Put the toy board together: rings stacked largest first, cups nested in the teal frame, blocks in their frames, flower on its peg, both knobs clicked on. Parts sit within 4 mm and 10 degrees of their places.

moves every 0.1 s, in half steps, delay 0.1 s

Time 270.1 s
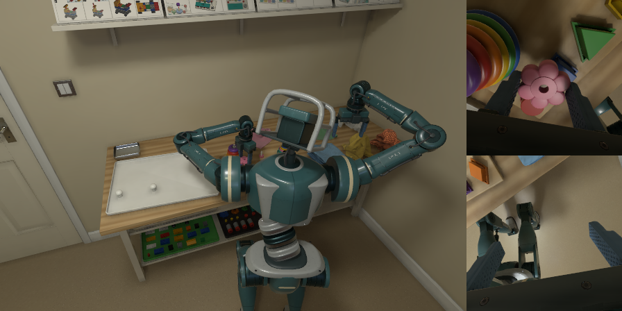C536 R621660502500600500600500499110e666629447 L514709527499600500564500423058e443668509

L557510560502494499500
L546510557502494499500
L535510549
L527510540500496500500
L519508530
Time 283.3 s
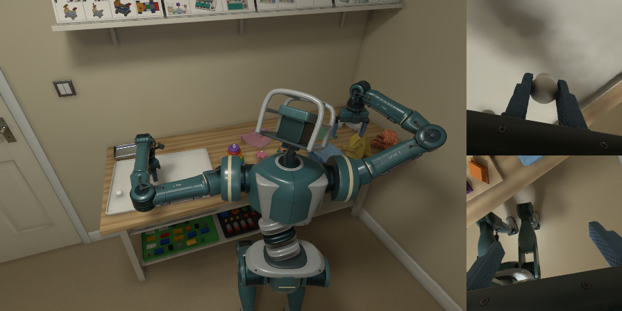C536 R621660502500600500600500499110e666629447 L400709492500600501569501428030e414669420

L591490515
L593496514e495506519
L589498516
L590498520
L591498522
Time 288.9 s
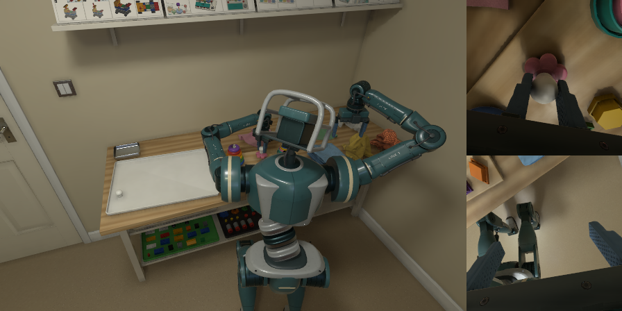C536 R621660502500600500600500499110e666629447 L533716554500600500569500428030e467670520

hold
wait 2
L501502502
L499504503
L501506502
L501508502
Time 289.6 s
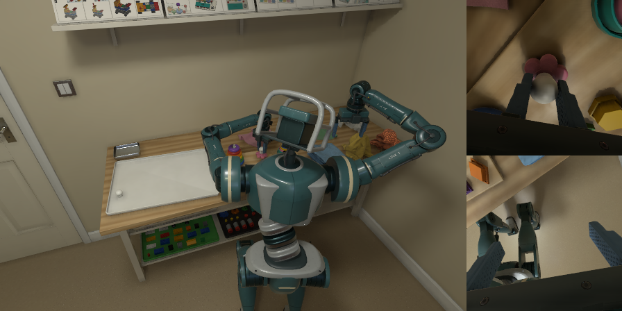C536 R621660502500600500600500499110e666629447 L533716554500600500569500428030e467670520

L501508502
hold
L501508502
L501510502
L501512502
L501514502
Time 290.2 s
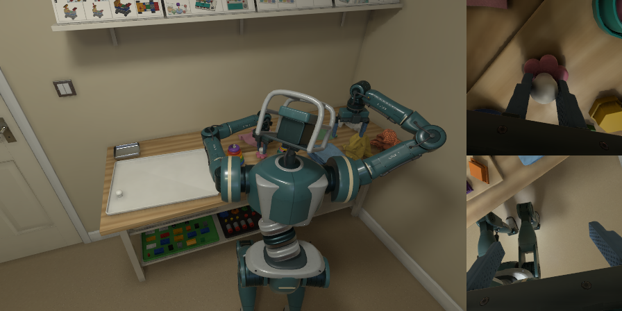C536 R621660502500600500600500499110e666629447 L533717554500600500569500428030e467671520

hold
hold
L501516502
L502518503
L502520503
L502522503
L501524502
L501526502
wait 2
L501522502
L501516502
L501512502
L501508502
L501504502
L501500502
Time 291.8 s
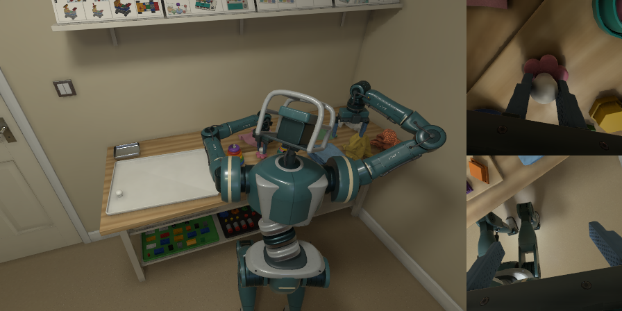C536 R621660502500600500600500499110e666629447 L533717554500600500569500428030e466671520

L501496502
L500492500
hold
hold
hold
hold
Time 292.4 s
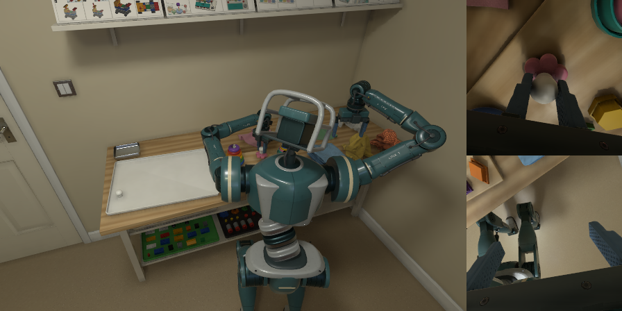C536 R621660502500600500600500499110e666629447 L533716554500600500569500428030e466670520

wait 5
L500496500
L500490500
L500486500
L500486500
L500488500
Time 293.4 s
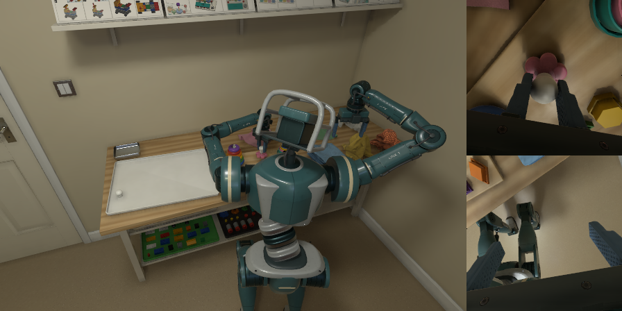C536 R621660502500600500600500499110e666629447 L533714554500600500569500428030e467669520

L500490500
L500494500
hold
hold
L500504500
L500508500
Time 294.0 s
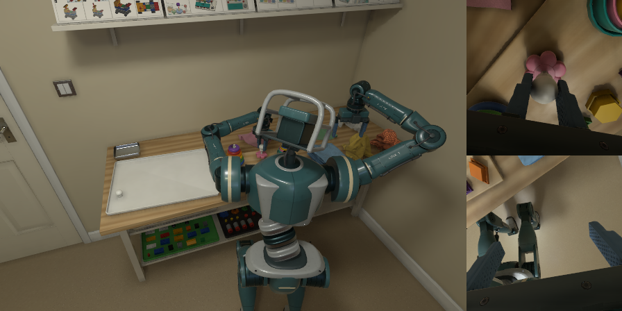C536 R621660502500600500600500499110e666629447 L533712554500600500569500428030e467668520

L498510501
L498510501
L499510498
L499510498
L500508500
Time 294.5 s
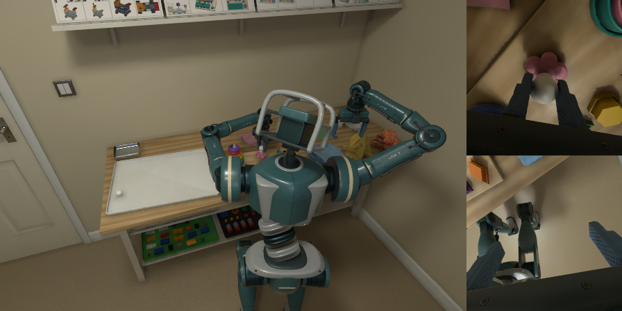C536 R621660502500600500600500499110e666629447 L533714554500600501569500428030e466669520

L500510500
L500508500
L500508500
L500510500
L500510500
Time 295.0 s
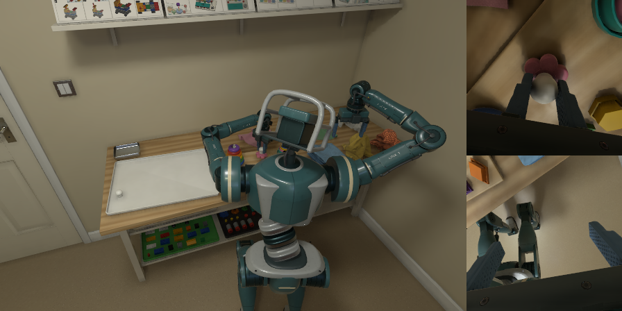C536 R621660502500600500600500499110e666629447 L533717554500600500569500428030e466670520

L498510501
L498512501
L498516501
L498520501
L498526501
L498530501
L498534501
L498538501
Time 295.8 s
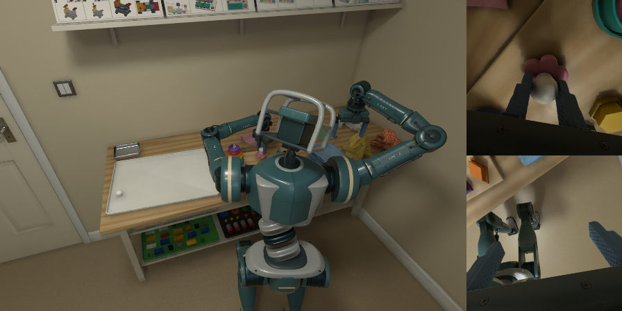C536 R621660502500600500600500499110e666629447 L533717554500600501569501428030e466671520

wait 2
L498534501
L498530501
L498526501
L498522501
L500518500
L500514500
L500510500
L500506500
L500504500
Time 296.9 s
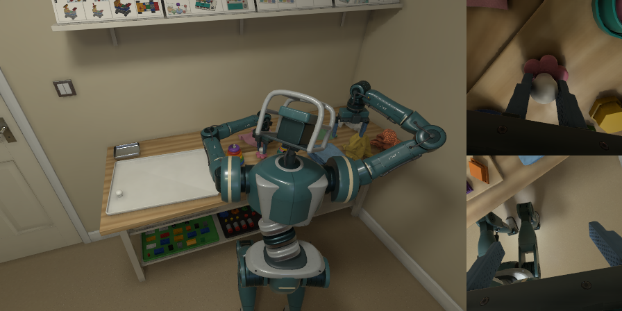C536 R621660502500600500600500499110e666629447 L533717554500600501569500427030e466671520

hold
L500502500
hold
L500500500
L500498500
hold
hold
hold
L498496501
hold
hold
L498498501
L498500501
hold
hold
L498500501498500501520
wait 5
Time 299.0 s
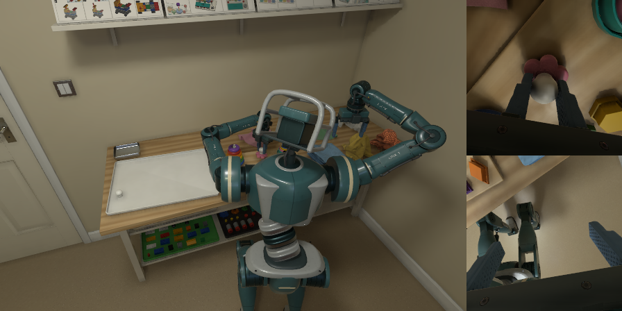C536 R621660502500600500600500499110e666629447 L533717554500600501569500428038e466671520

hold
hold
L500496500
L498488501
L498474501
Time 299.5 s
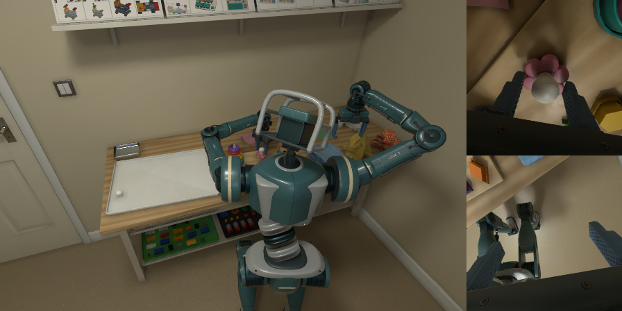C536 R621660502500600500600500499110e666629447 L532716554500600500569500427050e466670520

L500462500
L502454499
L501452497
L499462498
hold
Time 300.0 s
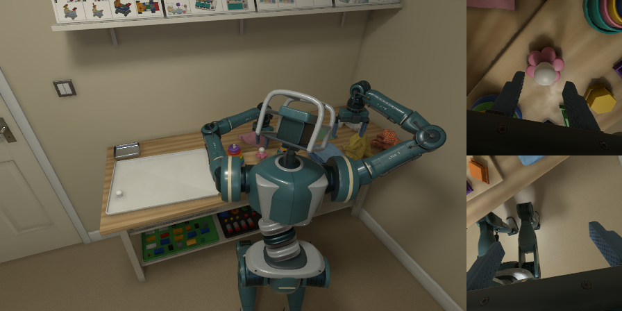C536 R621660502500600500600500499110e666629447 L532705554500600500569500427050e467665520

L500498500
hold
L500500500
L498500497
L493500488
L487500477
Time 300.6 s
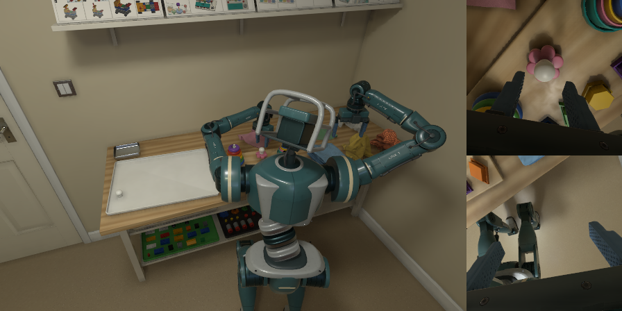C536 R621660502500600500600500499110e666629447 L532704553500600500569500427050e466664520

L480500465
L473498453
L469498442
L463496434
L454496427
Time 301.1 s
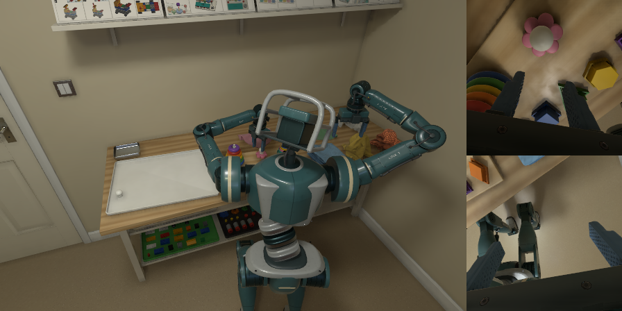C536 R621660502500600500600500499110e666629447 L525704540500600500569500427050e455665516

L448496428e436494468
L441498432
L433498439
L427500447
L421498453
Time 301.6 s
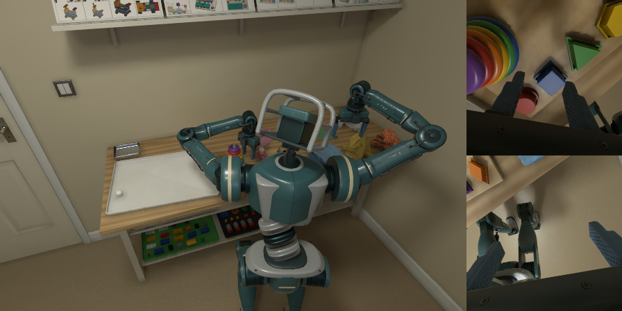C536 R621660502500600500600500499110e666629447 L508703522500600501569500427050e437665505

L416498458
L414498461
L412500467
L413502469
L415506468
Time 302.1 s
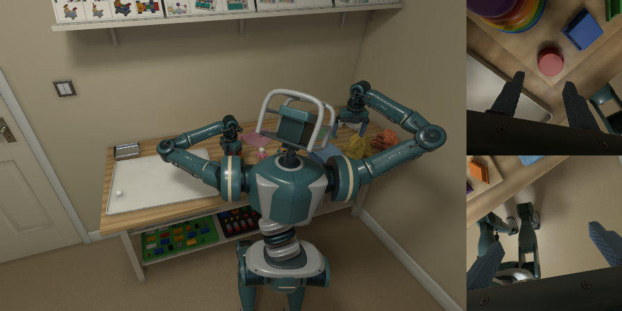C536 R621660502500600500600500499110e666629447 L486703512500600500569500427050e419668483

L416504469
L414502470
L413500471
L411500472
L409500478
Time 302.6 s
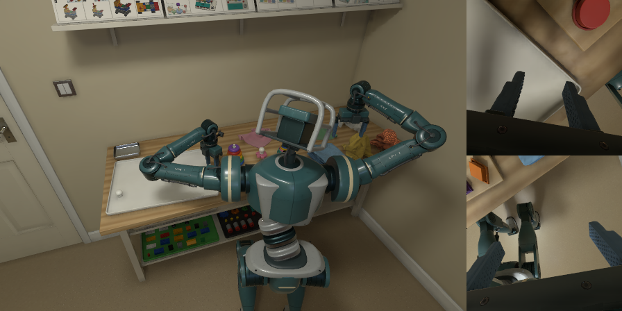C536 R621660502500600500600500499110e666629447 L462704504500600500569500427050e410670454

L408504483e495508406
L407506486
Re497500499 L406506484e505508424
L405506483
L404506481
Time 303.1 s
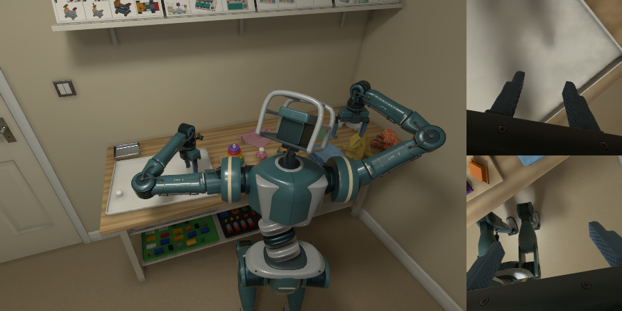C536 R621660502500600500600500499110e666629447 L437705499500600500569500427050e410671432

Re500498500 L406504480e510506448
L407502482
L408502483e511488462
L410504480e512474464
L412504479501500502500
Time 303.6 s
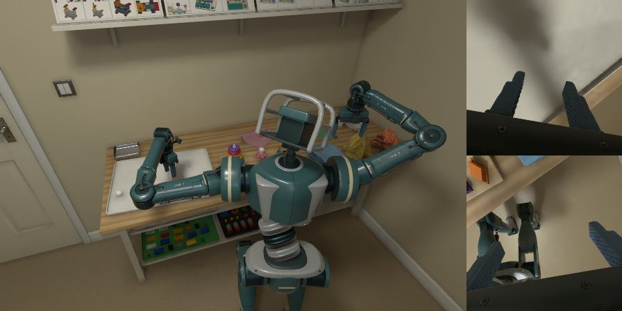C536 R621660502500600500600500499110e666629447 L413706493501600500569500427050e413669421

L413500480
L411498481
L409498481
L411500481
L414502482
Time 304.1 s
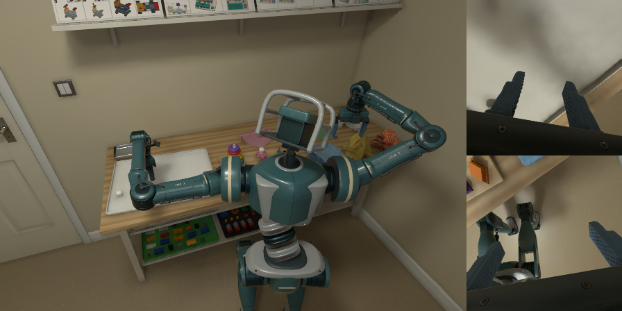C536 R621660502500600500600500499110e666629447 L389706488501600500569500427050e414667419

L413504480
L412504483
L416506486
L422510484
L432518486e490508531
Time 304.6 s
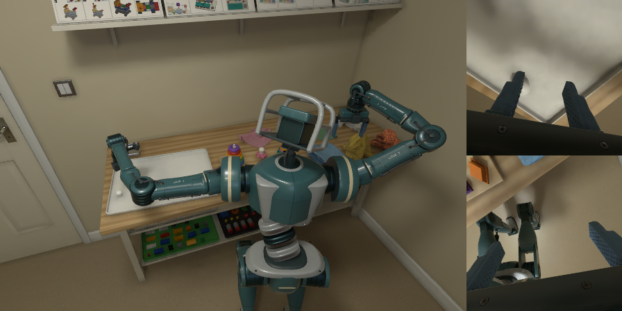C536 R621660502500600500600500499110e666629447 L366708483501600501569500427050e412666425

L445526492
L460528498
L473526497
L485518497
hold
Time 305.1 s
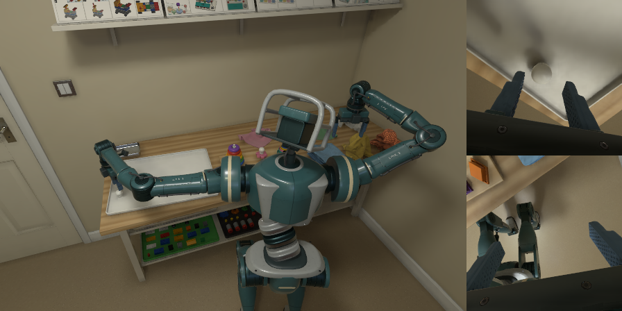C536 R621660502500600500600500499110e666629447 L356714481500600500569500427050e411668430

hold
hold
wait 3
L499500503
hold
hold
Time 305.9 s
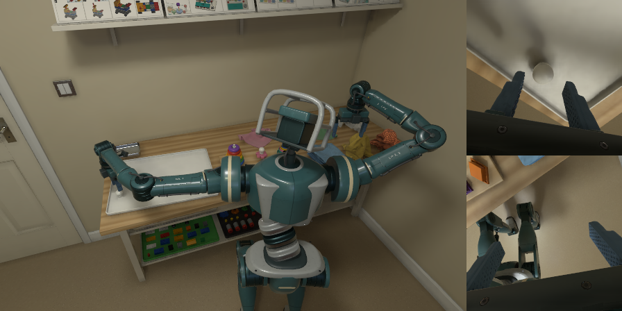C536 R621660502500600500600500499110e666629447 L356714481500600500569500427050e411668430

hold
L501506497
L501516497
L500526496
L498532497
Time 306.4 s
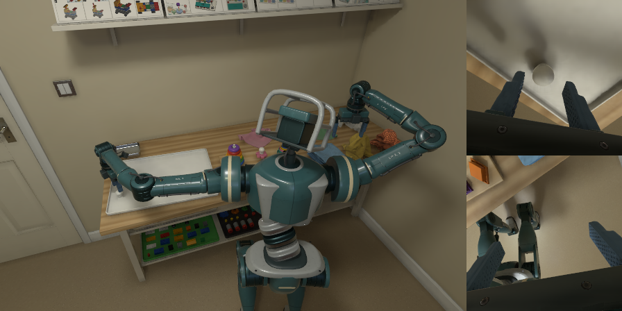C536 R621660502500600500600500499110e666629447 L356717481500600500569500427050e411668429

L497534499
L498532501
L500526500
L499520498
L499516498
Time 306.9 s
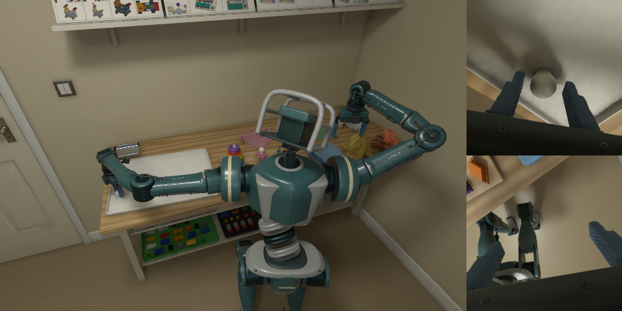C536 R621660502500600500600500499110e666629447 L356725480500600500569500427050e411668429

L499514498
hold
hold
hold
L501500502500500500460
L501500502500500500460
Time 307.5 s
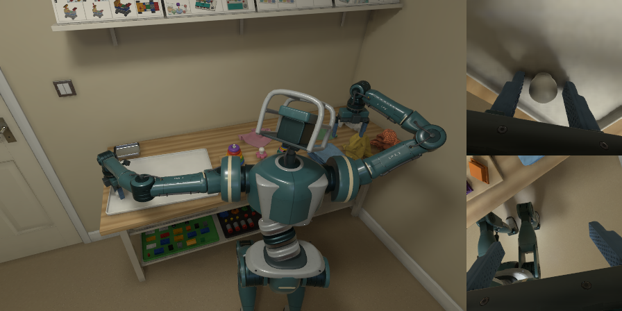C536 R621660502500600500600500499110e666629447 L356727480500600500569500427050e411668429

L500500500500500500460
L500500500500500500462
hold
hold
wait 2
L502492499
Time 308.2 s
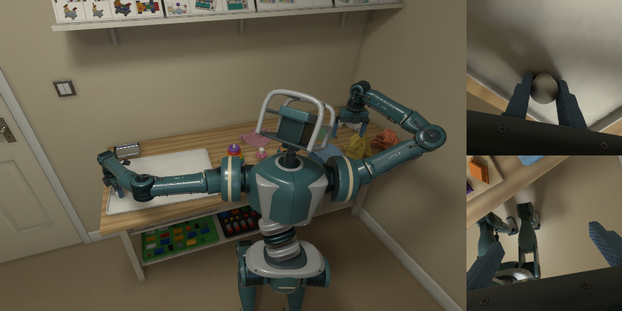C536 R621660502500600500600500499110e666629447 L356727480500600500569500427030e411668429

L503480501
L505466502
L513458502e501502493
L525446507
L536440514
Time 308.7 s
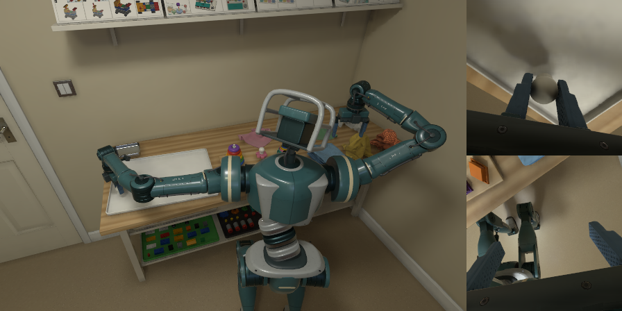C536 R621660502500600500600500499110e666628447 L359717481500600501569501427030e411668428

L554452522
L567470529
L578480532
L584484535e502504492
L586486539
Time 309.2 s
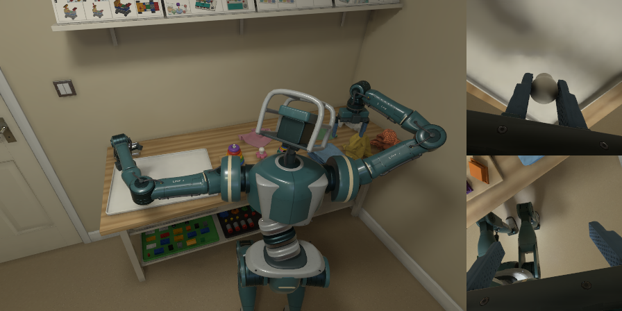C536 R621660502500600500600500499110e666629447 L377708489499600500569501427030e413667424

L587486540
L587484540
L587484540
L584482540
L581482537
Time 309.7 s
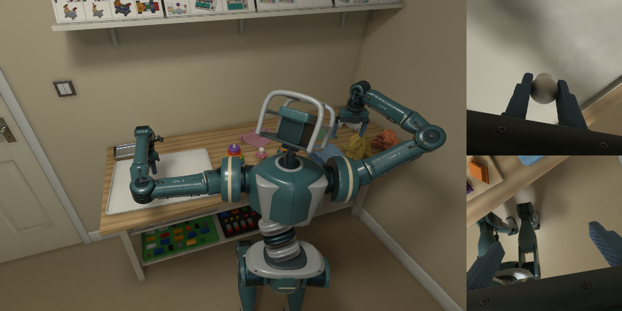C536 R621660502500600500600500499110e666629447 L400704500499600500569501427030e412667428

L581484537
L579484538
L577482539
L579482538
L581482537
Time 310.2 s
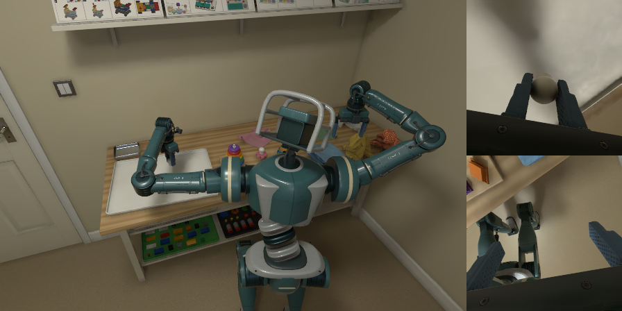C536 R621660502500600500600500499110e666629447 L421699510500600500569501428030e410669440

L582484536
L582482536
L584482535e506504575
L583484533
Re503500501 L581486534e517500578
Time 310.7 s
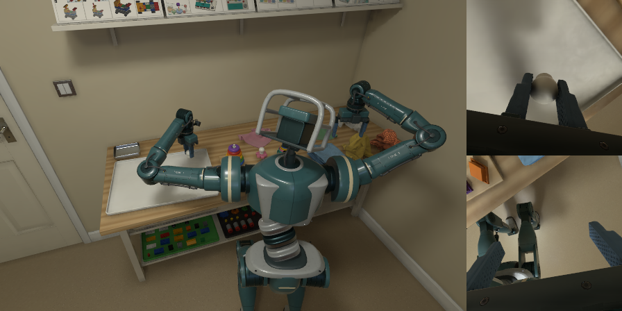C536 R621660502500600500600500499110e666628447 L443695520500600500569501427030e411671459

L580486535
Re500502500 L583484538e527492581
L585484537
L585484537e537472573
L584488535e535460561
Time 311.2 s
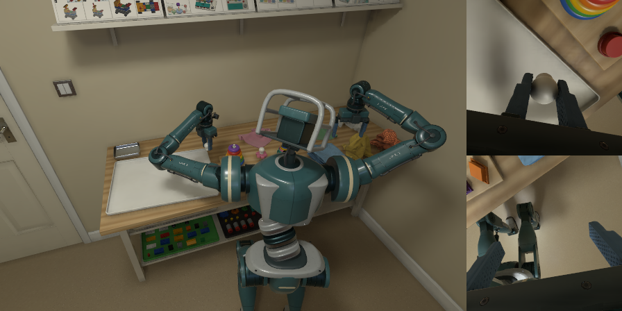C536 R621660502500600500600500499110e666629447 L465691530500600500569500427030e418668481

L581488534e539452556
L584490535e544450553
L580494535e546452550
L571494531e544458542
L556494526
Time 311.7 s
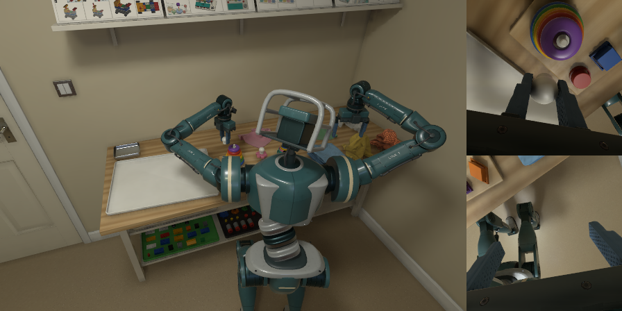C536 R621660502500600500600500499110e666628447 L486688539499600500569500428030e430655495

L543498519
L534500515
L522508511
L514514508
L507520505
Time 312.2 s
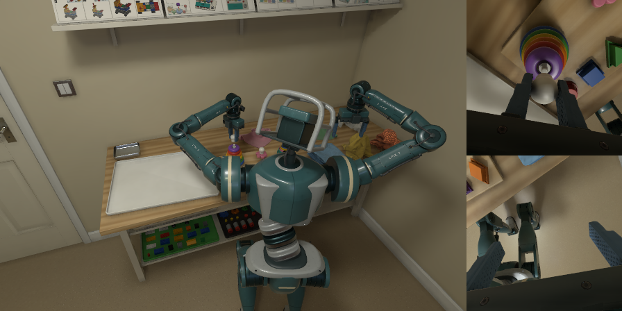C536 R621660502500600500600500499110e666629447 L494690543500600500569500427030e435654501

L502522503
L500514500
hold
L500500500
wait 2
L499502498
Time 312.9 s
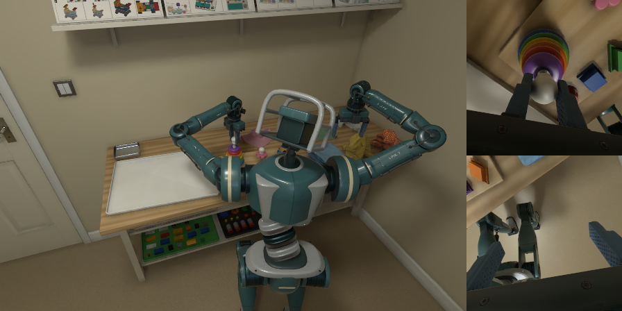C536 R621660502500600500600500499110e666629447 L495693543500600500569500427030e435655501

L497504499
L497506499
L499506498
L499506498
L500504500
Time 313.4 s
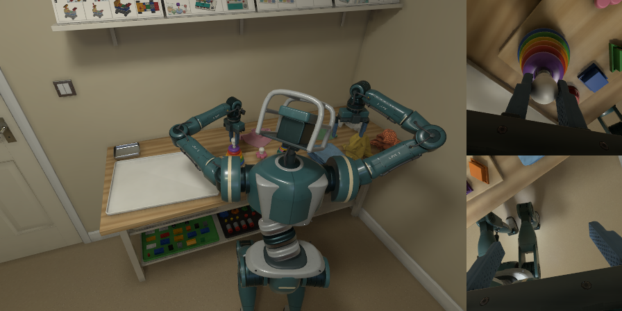C536 R621660502500600500600500499110e666629447 L494694543500600500569500427030e435656501

hold
hold
L500500500
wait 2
L500504500
L500506500
L500508500
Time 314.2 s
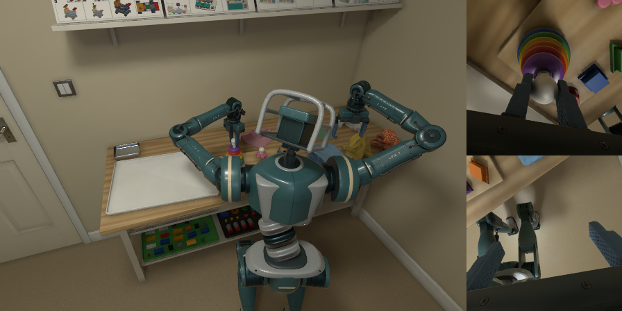C536 R621660502500600500600500499110e666629447 L494695543500600500569500427030e435656501

L501508497
L499508498
L499508498
hold
hold
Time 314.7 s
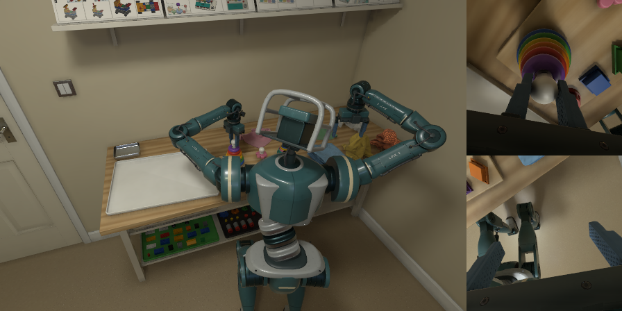C536 R621660502500600500600500499110e666629447 L494697543500600501569501427030e434657500

hold
L499504498
L502506499
L499508498
L499510498
L499510498
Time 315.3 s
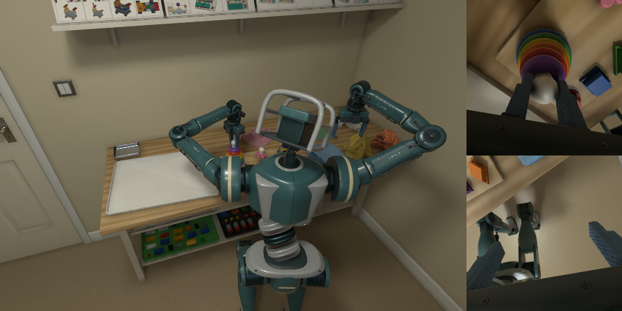C536 R621660502500600500600500499110e666629447 L494698543500600501569500427030e434658500

L499512498
L499516498
L499520498
L500524500
L500528500
L499530498
L499534498
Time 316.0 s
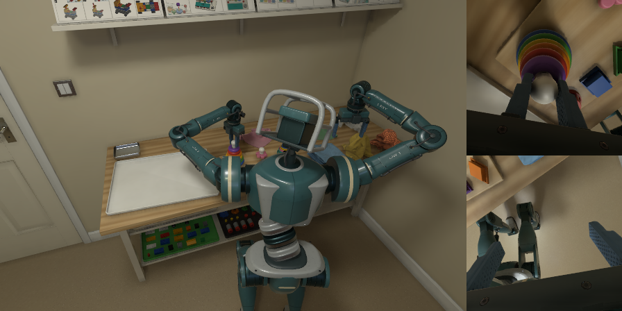C536 R621660502500600500600500499110e666629447 L494698543500600501569501427030e434658500

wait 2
L501530497
L501526497
L499520498
L499516498
L500512500
L502508499
L502504499
